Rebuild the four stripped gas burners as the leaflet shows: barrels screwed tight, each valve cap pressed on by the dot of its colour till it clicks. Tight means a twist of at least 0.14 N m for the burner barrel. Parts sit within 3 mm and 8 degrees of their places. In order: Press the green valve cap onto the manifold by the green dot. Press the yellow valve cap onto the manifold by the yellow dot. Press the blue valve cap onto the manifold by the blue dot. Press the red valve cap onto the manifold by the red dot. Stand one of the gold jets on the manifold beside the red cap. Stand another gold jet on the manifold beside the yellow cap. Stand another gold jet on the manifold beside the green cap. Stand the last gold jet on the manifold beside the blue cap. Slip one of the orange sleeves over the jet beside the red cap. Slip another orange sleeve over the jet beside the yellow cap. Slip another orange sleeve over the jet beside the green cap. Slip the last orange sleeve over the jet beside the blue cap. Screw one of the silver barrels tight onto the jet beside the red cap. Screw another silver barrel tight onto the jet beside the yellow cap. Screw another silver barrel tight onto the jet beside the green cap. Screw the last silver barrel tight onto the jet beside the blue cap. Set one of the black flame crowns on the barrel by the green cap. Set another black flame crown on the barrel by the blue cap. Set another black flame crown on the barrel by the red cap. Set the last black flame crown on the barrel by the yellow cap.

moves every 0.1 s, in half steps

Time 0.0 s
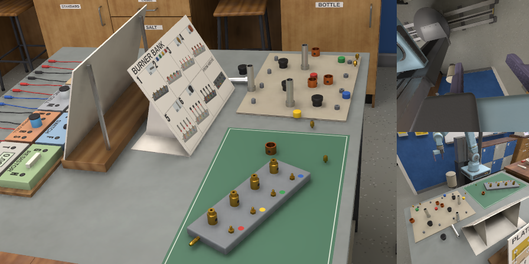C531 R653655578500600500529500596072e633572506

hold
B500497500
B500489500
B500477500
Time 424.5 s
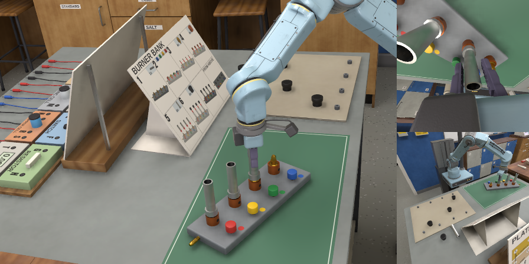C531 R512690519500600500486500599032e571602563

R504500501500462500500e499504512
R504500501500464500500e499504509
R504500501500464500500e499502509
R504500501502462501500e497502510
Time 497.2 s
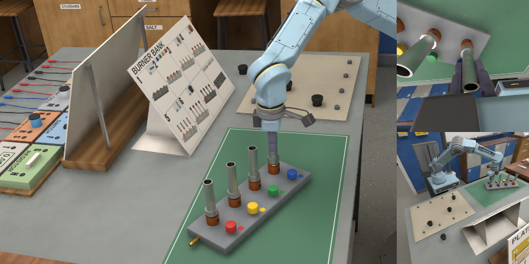C531 R525689534500600500525500597021e578611590

R498502503500538500500
R498502503500538500500e500500500
R498502503500538500500e500502500
R497502505500538500500
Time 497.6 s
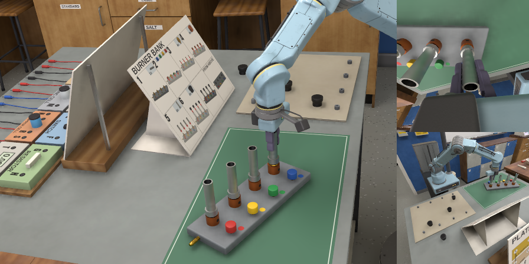C531 R524689535500600500552500585021e578611589

R497502505500538500500
R498502503500538500500
R498502503500538500500
R498502503500538500500
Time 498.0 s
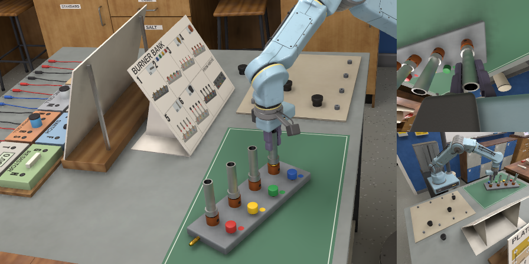C531 R524689535500600500574500567021e579610588

R497502505500540500500
R498502506500540500500
R499502504500538500500
R499502504500538500500e500498500
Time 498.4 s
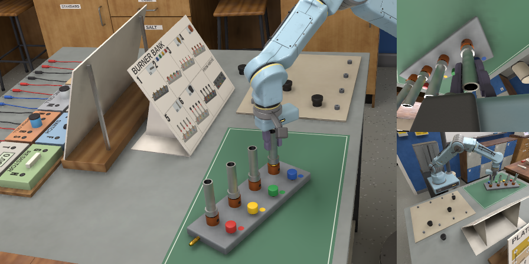C531 R523689536500600500591500542021e580609586

R499502504500538500500e500498500
R500502507500538500500e504496498
R501502506500538500500e505496496
R501502506500538500500e503496495
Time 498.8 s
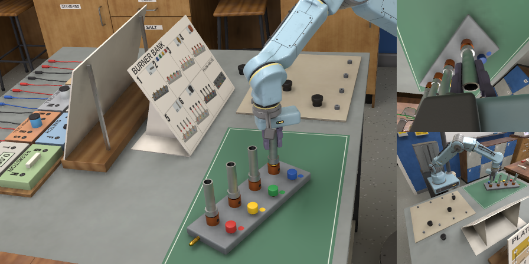C531 R523689536500600500599500513021e580608586

R501502506500538500500e503496495
R501502506500538500500e503496495
R501502506500538500500e503496495
R501502506500538500500e503496495
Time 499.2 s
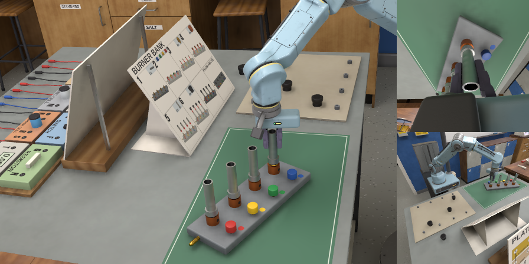C531 R523689537500600500599500488021e581607585

R501502506500538500500e503494495
R504502505500538500500e505494493
R504502505500538500500e506494495
R504502505500538500500e506496495
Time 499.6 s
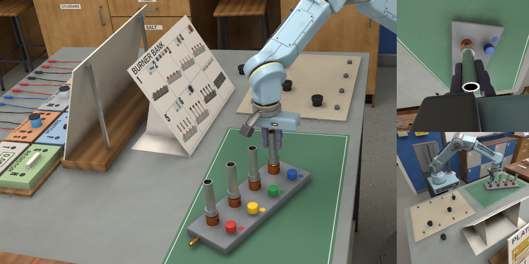C531 R523690538500600500590500456021e583606583

R504502505500538500500e505494493
R504502505500538500500e505494493
R504502505500538500500e505494493
R504502505500538500500e505496493
